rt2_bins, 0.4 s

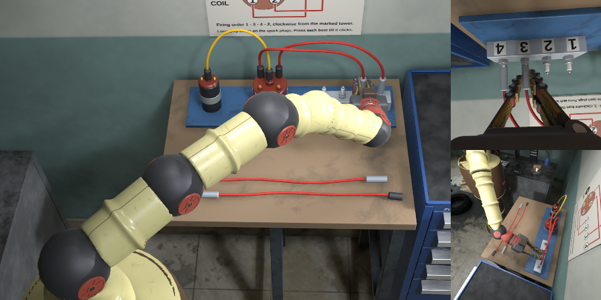R 664 -704 1035, 89 -16 -42, 18 98 1, 19. Camera -588 -288 2455, 61 -1 -79, -11 -99 -7

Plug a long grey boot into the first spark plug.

0 128 128 128 128 128 128 204
